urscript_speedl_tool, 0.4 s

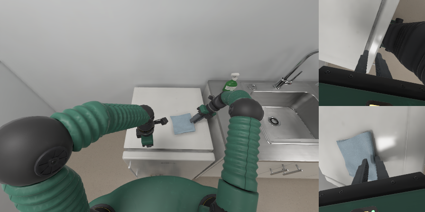R 227 791 459, -52 85 -7, 84 53 10, 20. L -54 666 260, 0 100 0, 11 0 -99, 20. Camera 818, 0 81 59, 100 0 0

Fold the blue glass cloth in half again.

speedl(in_tool([-0.017, 0.010, -0.114, -0.22, 0.00, 0.00]), a=5) # right
rq_move(140) # right
speedl(in_tool([0.001, 0.000, 0.000, 0.00, 0.00, 0.00]), a=5) # left
rq_move(208) # left
